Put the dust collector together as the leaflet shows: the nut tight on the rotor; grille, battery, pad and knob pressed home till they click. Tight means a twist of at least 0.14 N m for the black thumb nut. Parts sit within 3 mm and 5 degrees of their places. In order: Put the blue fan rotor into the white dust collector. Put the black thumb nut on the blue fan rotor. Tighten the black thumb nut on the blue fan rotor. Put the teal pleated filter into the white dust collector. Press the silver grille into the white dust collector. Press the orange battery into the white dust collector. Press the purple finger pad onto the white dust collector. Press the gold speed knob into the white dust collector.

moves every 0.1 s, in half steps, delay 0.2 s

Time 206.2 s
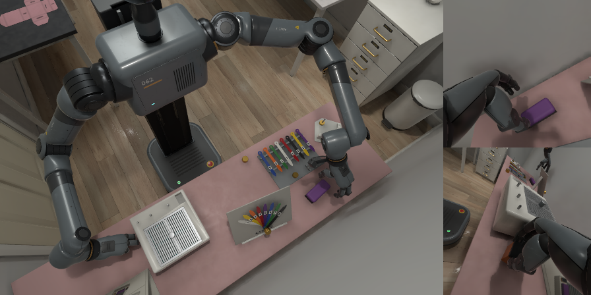C568 R420747262500600500599500517034t516521623i526572625m506572624r487542557e366699337 L611725313500600500435500576067t516495623i527411624m506411625r487459567e581647414

R501446502e498454499 L500448500e500454500
R501450502e498456499 L501452502e500454500
R500460500e500460500 L500460500e500458500
R500462500e502460499 L500460500e500462500
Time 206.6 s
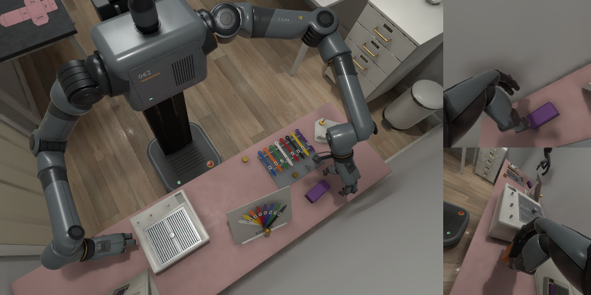C568 R421736262500600500599500517034t516521623i526572625m506572624r487542557e366690336 L611714313500600500435500576067t516495623i527411624m506411625r487459567e581638414

R500468500e502460501 L500468500e499464498
R498480501e502470501 L500482500e499474496
hold
hold
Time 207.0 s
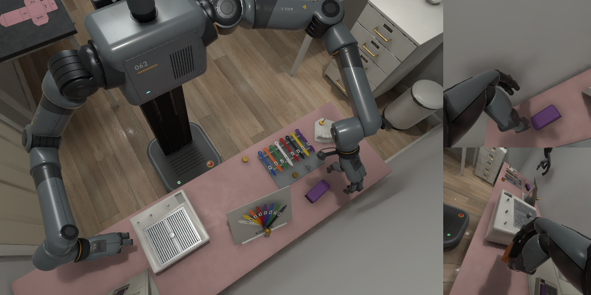C568 R420729262500600500599500517034t516521623i526572625m506572624r487542557e366682336 L611708313500600500435500576067t516495623i527411624m506411625r487459567e581630414

hold
hold
R502482501500502500500
R503464503500504500500
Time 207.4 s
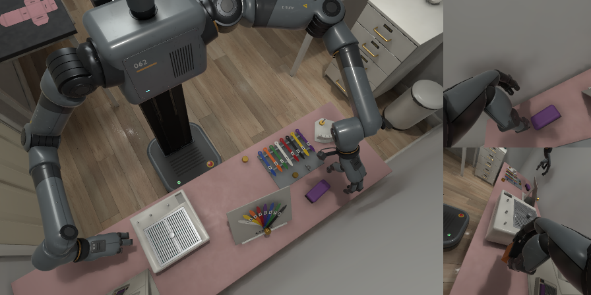C568 R420730262500600500599500517034t516521623i526572625m506572624r487542557e366682337 L611708313500600500435500576067t516495623i527411624m506411625r487459567e581630414

R506448507500506500500
R510444512500508500500
R522458519500518500500
R533476528500528500500
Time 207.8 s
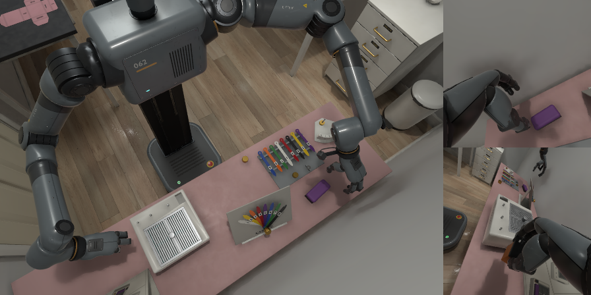C568 R422720263499600500599501512034t516521623i526572625m506572624r487542557e364680338 L611708313500600500435500576067t516495623i527411624m506411625r487459567e581630414

R541488534500530500500
R546494535500530500500
R547496534500532500500
R548498536499532498500
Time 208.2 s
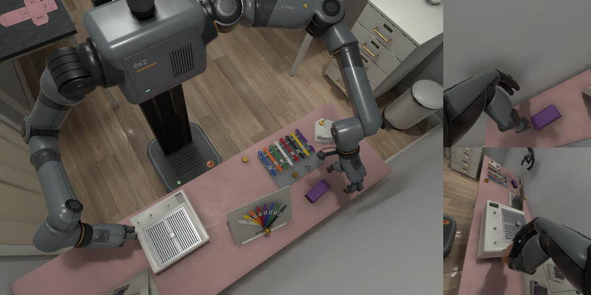C568 R430716270499600500600501491034t516521623i526572625m506572624r487542557e364683345 L611708313500600500435500576067t516495623i527411624m506411625r487459567e581630414

R547498534499532498500
R546500535500530500500
R544498535500530500500
R544496537500532500500
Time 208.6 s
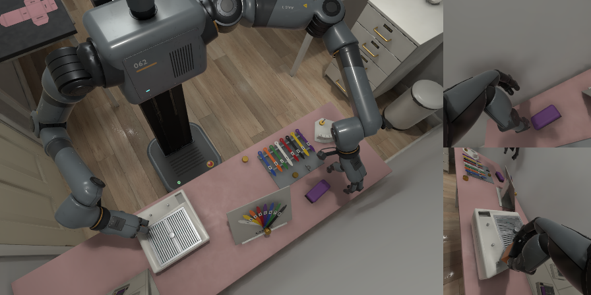C568 R440716277499600500594501467034t516521623i526572625m506572624r487542557e367686353 L611708313500600500435500576067t516495623i527411624m506411625r487459567e581630414

R546496536500532500500e531524535
R549496538500530500500
R548496536500530500500
R546498535500532500500t504524494m500489497r500501499
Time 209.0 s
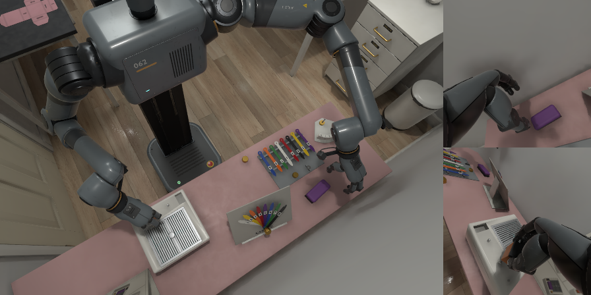C568 R450716285499600501584501446034t516521623i526572625m506572624r487542557e373691360 L611708313500600500435500576067t516495623i527411624m506411625r487459567e581630414

R546500535500532500500
R548502536498530501500
R551504537498530501500
R549508538500530500500
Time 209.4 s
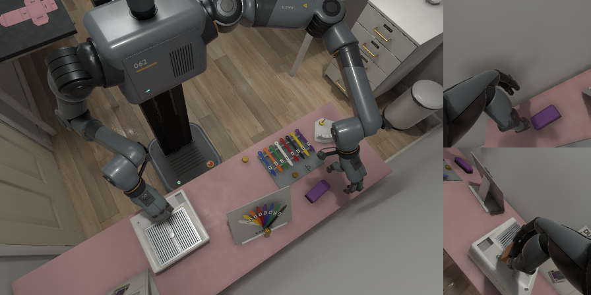C568 R461716293500600500569501427034t517521624i526572625m506572624r486543556e381696366 L611708313500600500435500576067t516495623i527411624m506411625r487459567e581630414

R541512532500526500500
R532516524500520500500
R519520513 L498498501
R506520505
